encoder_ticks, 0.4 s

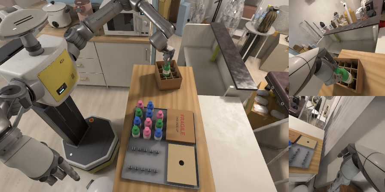R joints 82 107 -48 110 -84 86 -140, 474 -407 430, 0 0 -100, 98 -20 0, 71, tips 9 -10 133, 17 108 136, 6 47 81, -11 43 72. L joints 112 69 -112 92 -98 85 -72, 642 365 244, 0 -1 -100, -39 -92 1, 10, tips 16 -33 134, 17 -69 135, 7 -48 68, -12 -46 60. Torso joints 735. Base. Camera 737 -447 900, -19 59 -78, 95 30 0
2986,3263,1507,3304,1089,3026,455,71,9,-10,133,17,108,136,6,47,81,-11,43,72,3323,2828,776,3092,928,3013,1233,10,16,-33,134,17,-69,135,7,-48,68,-12,-46,60,735,0,0,2048

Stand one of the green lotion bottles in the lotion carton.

2985,3263,1507,3304,1088,3025,455,72,9,-10,133,17,112,134,6,47,81,-11,43,72,3314,2931,749,3076,893,2964,1131,0,17,-47,130,19,-56,131,7,-48,68,-12,-46,61,735,0,0,2048
